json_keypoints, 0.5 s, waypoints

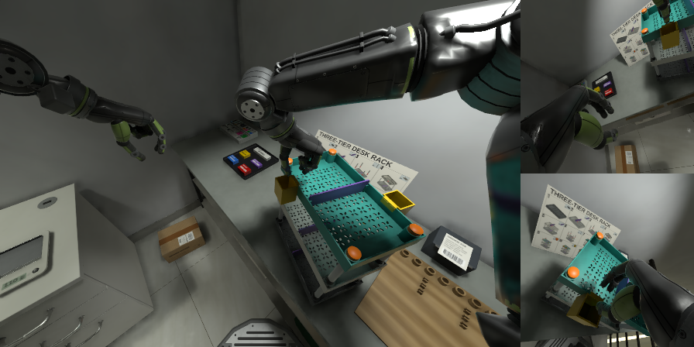R 440 -91 391, -6 -2 -100, 31 -95 0, 27, tips 15 26 124, 24 68 125, 6 68 125, -10 40 66, -21 39 60. L 452 272 437, 0 0 -100, -77 64 0, 26, tips 15 -26 124, 24 -67 125, 6 -67 125, -10 -41 66, -21 -39 59. Base. Head 0 43. Camera 106 2 688, 73 0 -68, 0 -100 0
{"right": {"points": [446.8, -89.1, 510.3, 432.4, -69.0, 390.6, 447.0, -113.3, 390.5], "thumb": [15.3, 26.1, 124.2], "index": [24.0, 67.8, 125.5], "middle": [6.3, 67.6, 125.4], "ring": [-9.7, 40.4, 65.7], "little": [-21.1, 38.7, 59.6]}, "left": {"points": [452.6, 272.0, 556.7, 434.7, 286.4, 436.7, 470.3, 256.6, 436.8], "thumb": [14.8, -25.8, 124.5], "index": [24.2, -67.3, 125.4], "middle": [6.5, -67.2, 125.2], "ring": [-9.8, -40.5, 65.6], "little": [-21.4, -38.7, 59.1]}, "base": [0.0, 0.0, 0.000], "head": [0.000, 0.749]}

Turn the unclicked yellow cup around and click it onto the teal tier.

{"right": {"points": [447.1, -89.3, 470.2, 432.7, -69.2, 350.5, 447.3, -113.6, 350.4], "thumb": [15.3, 25.9, 124.3], "index": [24.0, 67.9, 125.4], "middle": [6.3, 68.1, 125.3], "little": [-20.9, 38.6, 59.6]}, "left": {"points": [452.5, 271.9, 556.7, 434.4, 286.4, 436.7, 470.3, 256.5, 436.8], "thumb": [14.6, -25.9, 124.5], "index": [24.6, -67.6, 125.5], "middle": [6.5, -67.1, 125.1], "ring": [-9.8, -40.6, 65.0], "little": [-20.5, -38.8, 58.6]}, "head": [0.002, 0.749]}
